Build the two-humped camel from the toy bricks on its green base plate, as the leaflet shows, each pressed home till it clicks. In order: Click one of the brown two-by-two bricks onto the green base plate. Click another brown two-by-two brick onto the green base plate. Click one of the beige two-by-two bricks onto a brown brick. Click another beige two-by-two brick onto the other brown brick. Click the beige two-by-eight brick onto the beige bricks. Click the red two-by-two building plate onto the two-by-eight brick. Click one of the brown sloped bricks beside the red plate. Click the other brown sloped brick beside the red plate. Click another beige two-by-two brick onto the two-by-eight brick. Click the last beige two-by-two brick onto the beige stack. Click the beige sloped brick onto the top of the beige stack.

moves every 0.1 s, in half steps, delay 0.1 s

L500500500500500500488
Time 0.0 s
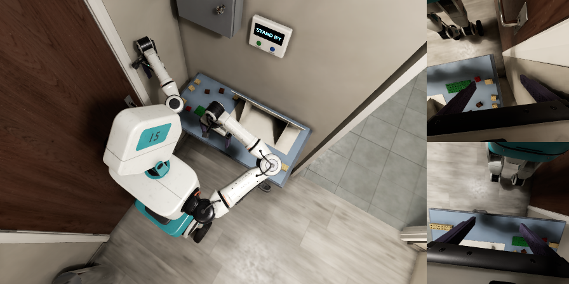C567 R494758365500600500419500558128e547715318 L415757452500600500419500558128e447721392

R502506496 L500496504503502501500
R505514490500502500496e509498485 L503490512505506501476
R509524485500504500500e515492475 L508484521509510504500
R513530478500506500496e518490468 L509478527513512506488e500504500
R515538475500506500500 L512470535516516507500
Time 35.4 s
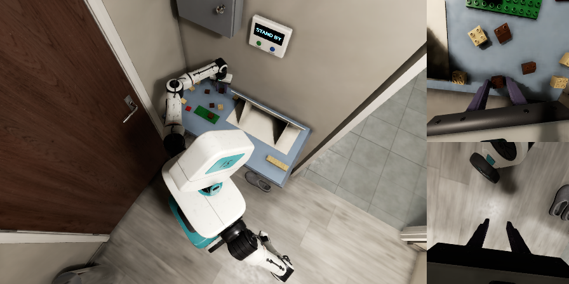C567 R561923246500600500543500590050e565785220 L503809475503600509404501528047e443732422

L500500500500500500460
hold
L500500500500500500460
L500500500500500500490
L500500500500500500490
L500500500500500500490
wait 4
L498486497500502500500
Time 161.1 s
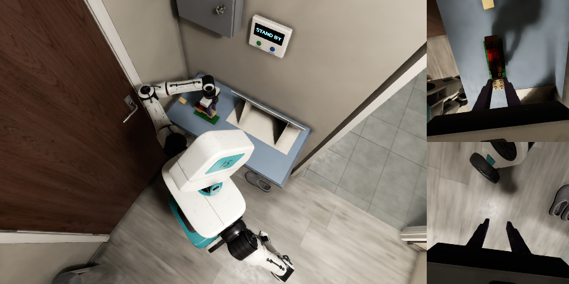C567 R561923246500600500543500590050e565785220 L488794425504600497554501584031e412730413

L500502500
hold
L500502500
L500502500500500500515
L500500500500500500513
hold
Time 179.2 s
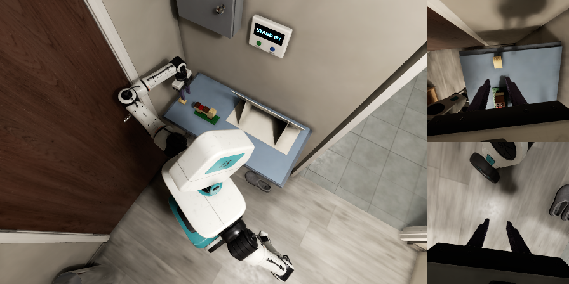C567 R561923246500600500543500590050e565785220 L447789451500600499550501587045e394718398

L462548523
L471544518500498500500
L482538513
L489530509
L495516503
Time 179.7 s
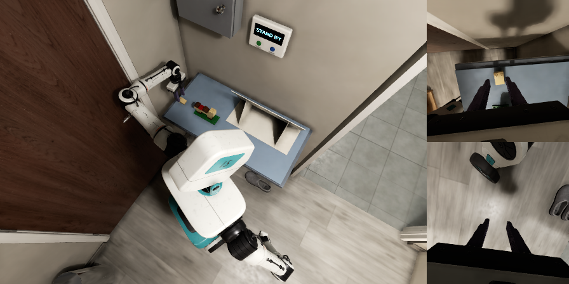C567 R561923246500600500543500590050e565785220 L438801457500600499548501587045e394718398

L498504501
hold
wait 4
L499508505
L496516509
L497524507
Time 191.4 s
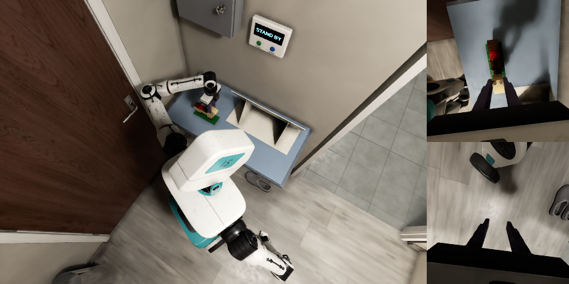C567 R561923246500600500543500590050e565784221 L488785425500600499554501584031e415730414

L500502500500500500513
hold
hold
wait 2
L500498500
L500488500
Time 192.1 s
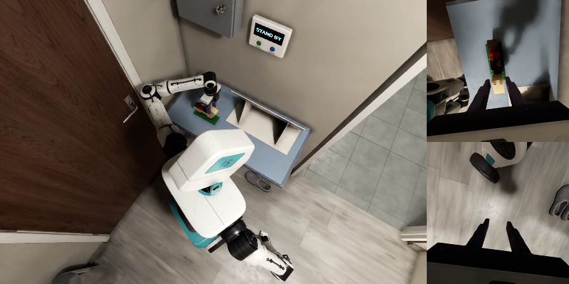C567 R561923246500600500543500590050e565785221 L488785425500600499554501584044e415730414

L500478500
L500468500
L500462500
L500474500
hold
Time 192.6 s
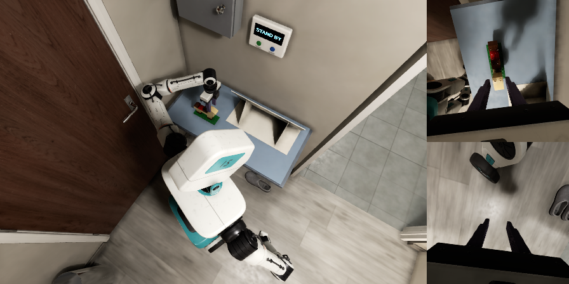C567 R561923246500600500543500590050e565785221 L488778425500600500554500584044e416730415

hold
hold
L492490502
L484478505
L475474506
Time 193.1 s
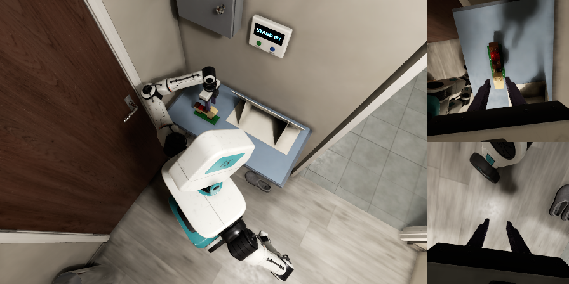C567 R561923246500600500543500590050e565785221 L487776425500600499554501584044e416730415

L466474506
L452474510
L442476512
L434480515
L429484515e447480460
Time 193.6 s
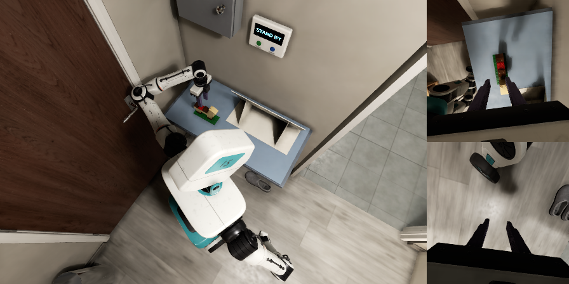C567 R561923246500600500543500590050e565785221 L474769428500600500554500584044e407725410

L427484514
L429484515
L439486511
L448488511
L459488509e478480471
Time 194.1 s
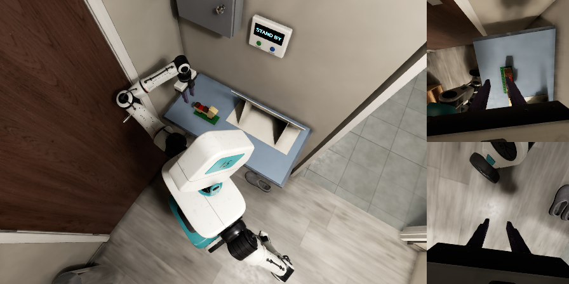C567 R561923246500600500543500590050e566785220 L456765431500600499554500584044e393719398

L466492506
L482496504501500502500e491482485
hold
hold
hold
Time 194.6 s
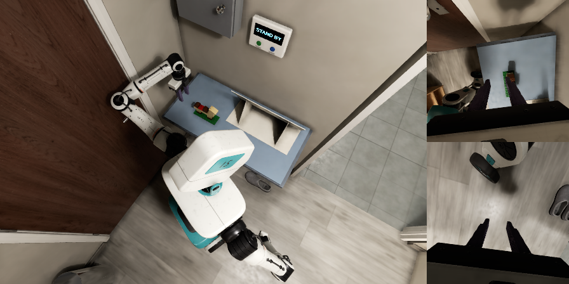C567 R561923245500600500543500590050e565785220 L450763433500600500554500584044e390715392

hold
hold
hold
hold
hold
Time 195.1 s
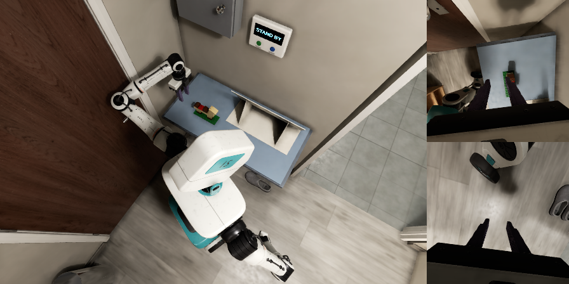C567 R561923246500600500543500590050e565785220 L450763433500600500554500584044e390715392

hold
hold
hold
hold
hold
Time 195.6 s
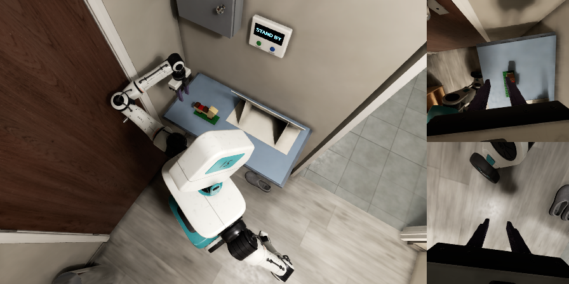C567 R561923246500600500543500590050e565785220 L450763433500600500554500584044e390715392

done
